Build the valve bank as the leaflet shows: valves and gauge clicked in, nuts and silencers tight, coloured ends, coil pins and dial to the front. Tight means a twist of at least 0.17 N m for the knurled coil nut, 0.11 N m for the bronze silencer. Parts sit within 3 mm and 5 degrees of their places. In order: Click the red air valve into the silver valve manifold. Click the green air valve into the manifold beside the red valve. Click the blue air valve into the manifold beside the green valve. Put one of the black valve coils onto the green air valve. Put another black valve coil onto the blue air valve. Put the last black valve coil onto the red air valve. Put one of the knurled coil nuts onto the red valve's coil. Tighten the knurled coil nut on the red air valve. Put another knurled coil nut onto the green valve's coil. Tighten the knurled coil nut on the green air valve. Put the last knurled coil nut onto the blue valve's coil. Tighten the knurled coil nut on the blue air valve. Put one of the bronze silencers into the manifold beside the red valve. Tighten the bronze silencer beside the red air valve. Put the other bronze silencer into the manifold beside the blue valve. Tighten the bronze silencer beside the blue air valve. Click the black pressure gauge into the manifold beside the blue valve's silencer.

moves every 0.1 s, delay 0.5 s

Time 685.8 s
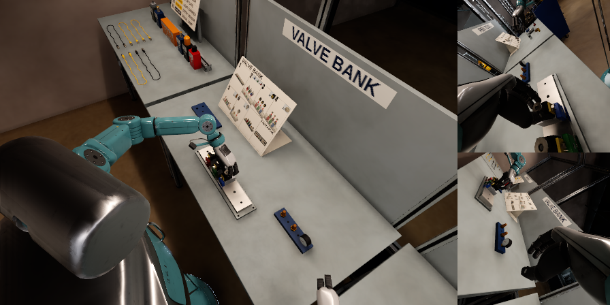C552 R571702284534585541500456590030t515524625i524569625m506569625e501695207 L500719396503600497426505567016t515469624i524438625m505439625e413666404

L500499499500519500500t499475491m500510496e519497499
L500499499500518500500t498474490i498515495
L499499500500511500500t497471488i498517494m500510495
Lt496468486i498519493m500512494
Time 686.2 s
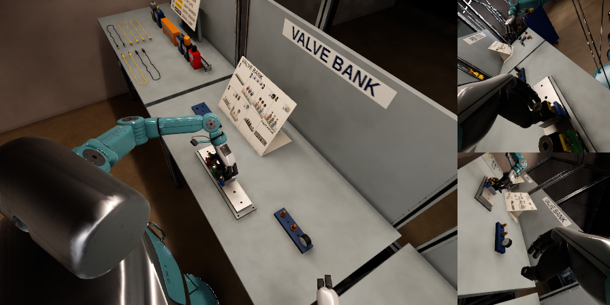C552 R571702284534585541500456590030t515524625i524569625m506569625e501695207 L500719397503600496440505580015t518469624i523438625m505439624e418667404

hold
Lt495469486
L499500499501501500500m501512494
L499500499501505500500
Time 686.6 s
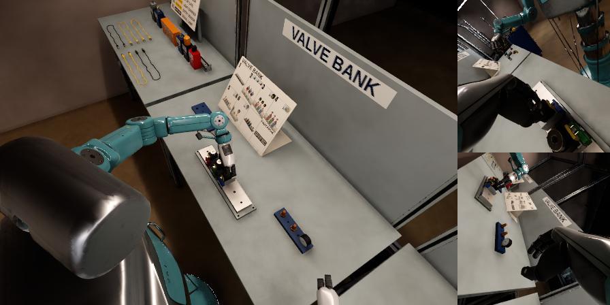C552 R571702284534585541500456590030t515524625i524569625m506569625e501695207 L500719397502600496460505591014t521469624i523437626m505441624e425666403

L499500499500509501500t494469486
L499500499500510501500
L499500499500509501500
Lt491468486m500511495
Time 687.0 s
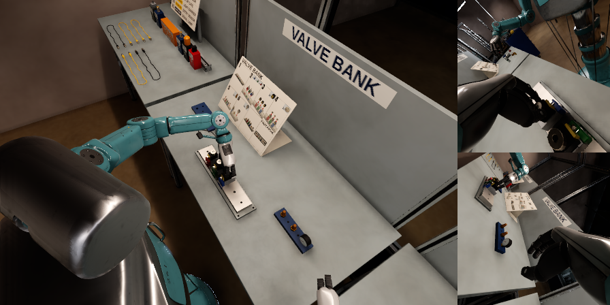C552 R571702284534585541500456590030t515524625i524569625m506569625e501695207 L500719397502600496461505592014t521468624i525438626m505441624e425666403

hold
hold
L498500499501494500500t495484495i498510497m500505498
L498500499501488500500t501500500i500501500m501500500
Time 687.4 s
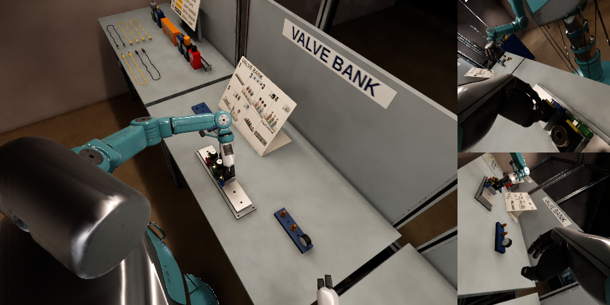C552 R571702284534585541500456590030t515524625i524569625m506569625e501695207 L500719397502600495472505596014t522469624i525438626m506442624e429665403

L499500499501487501500t500501500i500499500m500499500
L499499499502491501500t500501500i500498500m500498500
L499497499503499501500t500501500i500497500m500498500
L499495500503507501500t500501500i500497500m500497500
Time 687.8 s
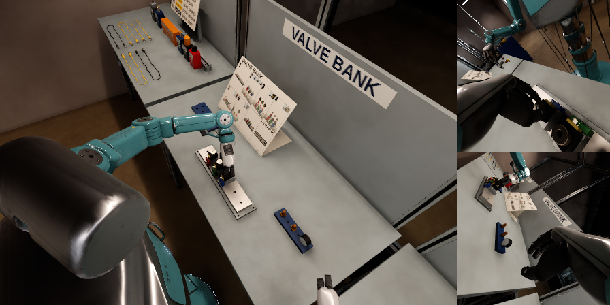C552 R571702284534585541500456590030t515524625i524569625m506569625e501695207 L500719397501600496472505596014t522469624i525438626m505442624e430665402

L500493500501512501500t497505500i500494500m500492500
L500493500500513501500t495505500i499496500m501491500
L500495500500508500500t494503500m501494501
hold
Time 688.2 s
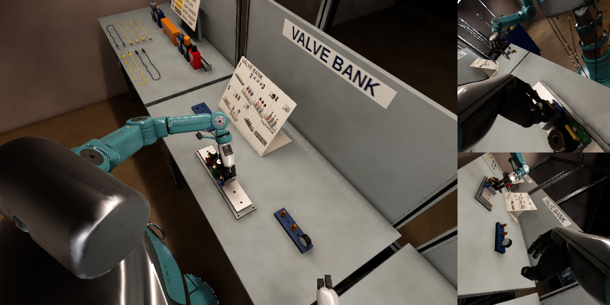C552 R571702284534585541500456590030t515524625i524569625m506569625e501695207 L500718396501600498458502591019t522472625i525436626m505439625e425666403

hold
L500500500t499500500
L500499500t499500500
L500492500
